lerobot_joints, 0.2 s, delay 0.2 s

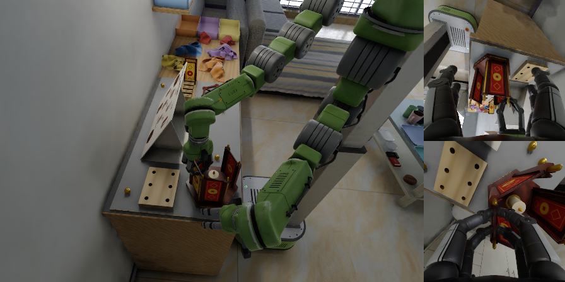R joints -49 58 9 24 144 111 -17, 486 270 993, -1 0 -100, -87 -50 1, 0, tips 19 -5 145, 18 7 146, -18 6 146, -18 -7 145. L joints 53 -10 82 27 137 158 -100, 383 436 1005, 11 -48 -87, 97 23 0, 126, tips 18 74 147, 18 -74 147, -18 -74 147, -18 74 147. Torso joints 812. Base. Camera 475 736 1645, -4 -68 -74, -100 -3 8
{"right_j1.pos": -48.9, "right_j2.pos": 58.3, "right_j3.pos": 8.8, "right_j4.pos": 23.8, "right_j5.pos": 144.0, "right_j6.pos": 111.3, "right_j7.pos": -17.0, "right_grip.pos": 0, "right_thumb_x.pos": 18.8, "right_thumb_y.pos": -5.4, "right_thumb_z.pos": 145.4, "right_index_x.pos": 18.4, "right_index_y.pos": 7.2, "right_index_z.pos": 145.6, "right_middle_x.pos": -18.4, "right_middle_y.pos": 5.9, "right_middle_z.pos": 145.8, "right_ring_x.pos": -18.4, "right_ring_y.pos": -6.8, "right_ring_z.pos": 145.1, "left_j1.pos": 52.7, "left_j2.pos": -10.0, "left_j3.pos": 81.8, "left_j4.pos": 27.0, "left_j5.pos": 136.6, "left_j6.pos": 157.9, "left_j7.pos": -100.1, "left_grip.pos": 100, "left_thumb_x.pos": 18.4, "left_thumb_y.pos": 74.1, "left_thumb_z.pos": 146.9, "left_index_x.pos": 18.4, "left_index_y.pos": -74.3, "left_index_z.pos": 146.8, "left_middle_x.pos": -18.4, "left_middle_y.pos": -74.3, "left_middle_z.pos": 146.9, "left_ring_x.pos": -18.4, "left_ring_y.pos": 74.1, "left_ring_z.pos": 146.7, "t1.pos": 811.6, "forward.pos": 0.0, "left.pos": 0.0, "turn_left.pos": 0.0}

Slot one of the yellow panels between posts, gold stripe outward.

{"right_j1.pos": -48.9, "right_j2.pos": 59.4, "right_j3.pos": 6.7, "right_j4.pos": 23.4, "right_j5.pos": 145.0, "right_j6.pos": 109.3, "right_j7.pos": -16.0, "right_grip.pos": 0, "right_thumb_x.pos": 18.7, "right_thumb_y.pos": 25.4, "right_thumb_z.pos": 124.5, "right_index_x.pos": 18.4, "right_index_y.pos": -35.4, "right_index_z.pos": 112.2, "right_middle_x.pos": -18.4, "right_middle_y.pos": -35.6, "right_middle_z.pos": 111.9, "right_ring_x.pos": -18.4, "right_ring_y.pos": 34.0, "right_ring_z.pos": 112.4, "left_j1.pos": 52.7, "left_j2.pos": -10.0, "left_j3.pos": 81.9, "left_j4.pos": 27.0, "left_j5.pos": 136.6, "left_j6.pos": 157.9, "left_j7.pos": -100.1, "left_grip.pos": 100, "left_thumb_x.pos": 18.4, "left_thumb_y.pos": 74.0, "left_thumb_z.pos": 146.9, "left_index_x.pos": 18.4, "left_index_y.pos": -74.2, "left_index_z.pos": 146.9, "left_middle_x.pos": -18.4, "left_middle_y.pos": -74.2, "left_middle_z.pos": 147.0, "left_ring_x.pos": -18.4, "left_ring_y.pos": 73.7, "left_ring_z.pos": 146.9, "t1.pos": 811.6, "forward.pos": 0.1, "left.pos": -0.1, "turn_left.pos": 0.0}
